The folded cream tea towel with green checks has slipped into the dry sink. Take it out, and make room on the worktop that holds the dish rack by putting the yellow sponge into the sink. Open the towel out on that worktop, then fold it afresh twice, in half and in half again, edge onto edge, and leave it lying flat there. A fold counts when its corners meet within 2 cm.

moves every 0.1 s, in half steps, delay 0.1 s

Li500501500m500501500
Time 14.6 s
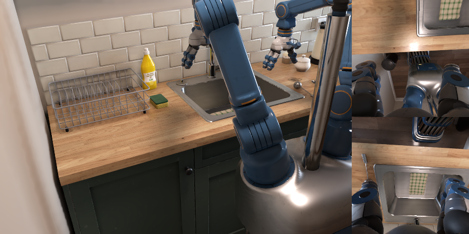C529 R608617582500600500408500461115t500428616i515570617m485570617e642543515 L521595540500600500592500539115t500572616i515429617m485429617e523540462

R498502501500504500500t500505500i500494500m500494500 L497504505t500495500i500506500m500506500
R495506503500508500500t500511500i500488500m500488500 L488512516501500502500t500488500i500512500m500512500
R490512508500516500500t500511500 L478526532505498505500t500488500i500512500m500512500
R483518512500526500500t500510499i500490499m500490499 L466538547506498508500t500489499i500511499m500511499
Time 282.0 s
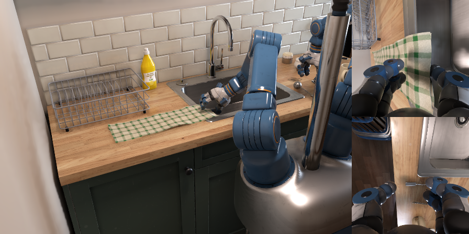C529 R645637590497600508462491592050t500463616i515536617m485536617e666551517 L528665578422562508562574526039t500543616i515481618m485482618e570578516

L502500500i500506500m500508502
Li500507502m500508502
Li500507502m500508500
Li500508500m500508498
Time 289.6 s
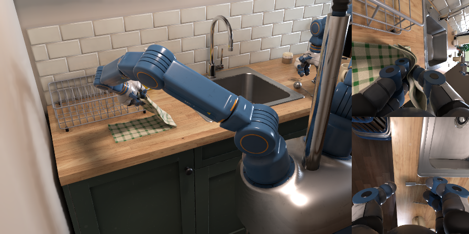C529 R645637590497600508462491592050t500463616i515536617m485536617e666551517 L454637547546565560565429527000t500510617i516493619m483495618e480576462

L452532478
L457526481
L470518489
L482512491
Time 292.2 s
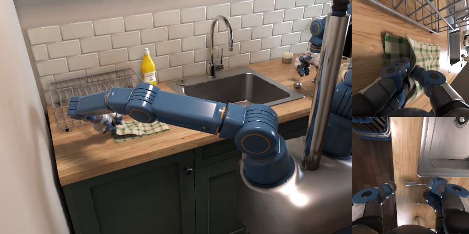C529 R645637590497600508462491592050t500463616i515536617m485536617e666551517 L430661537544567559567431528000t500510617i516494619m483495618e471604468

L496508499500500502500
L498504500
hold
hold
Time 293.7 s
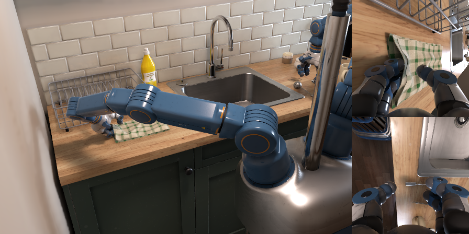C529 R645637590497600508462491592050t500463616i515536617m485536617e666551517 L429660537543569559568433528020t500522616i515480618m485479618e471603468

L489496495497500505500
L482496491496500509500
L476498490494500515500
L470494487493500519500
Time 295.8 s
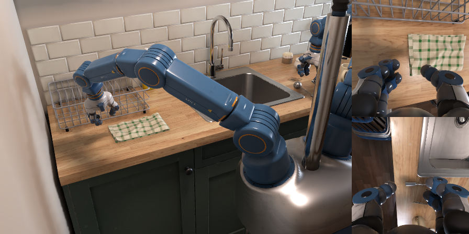C529 R645637590497600508462491592050t500463616i515536617m485536617e666551517 L425641526505593535590481538045t500535616i515468618m485468618e484569463

L541470460484502508500
L541470460484502508500
L539468460484502508500
L537470460484500506500
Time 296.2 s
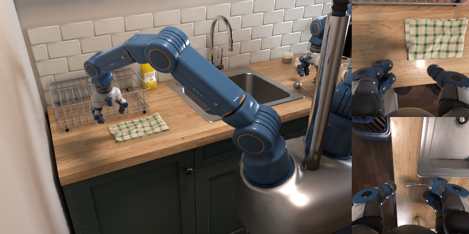C529 R645637590497600508462491592050t500463616i515536617m485536617e666551517 L433635517499597524592491539060t500542616i515460618m485460618e494557459

L536474463485500504500
L527480474488502505500
L516486483493502504500
L506494491496500501500
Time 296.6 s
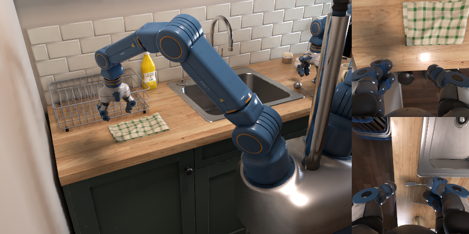C529 R645637590497600508462491592050t500463616i515536617m485536617e666551517 L440629510494599514592500538060t500542616i515459618m485459618e500551455

L500498498
hold
hold
hold
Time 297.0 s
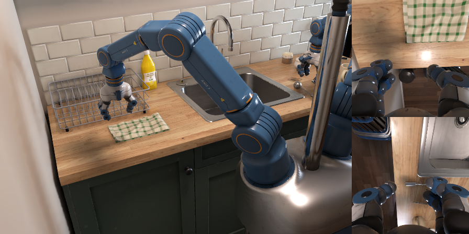C529 R645637590497600508462491592050t500463616i515536617m485536617e666551517 L440629509494599513592500539060t500542616i515459618m485459618e500551455

hold
hold
hold
hold
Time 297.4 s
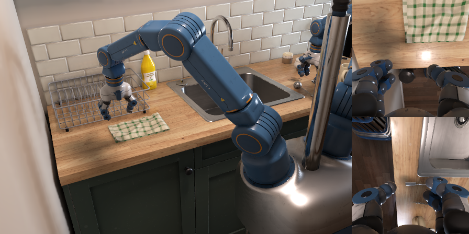C529 R645637590497600508462491592050t500463616i515536617m485536617e666551517 L440629509494599513592500539060t500542616i515459618m485459618e500551455

hold
hold
hold
hold
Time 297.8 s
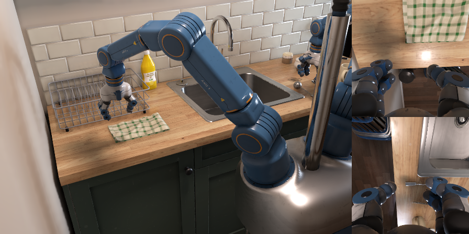C529 R645637590497600508462491592050t500463616i515536617m485536617e666551517 L440629509494599513592500539060t500542616i515459618m485459618e500551455

done
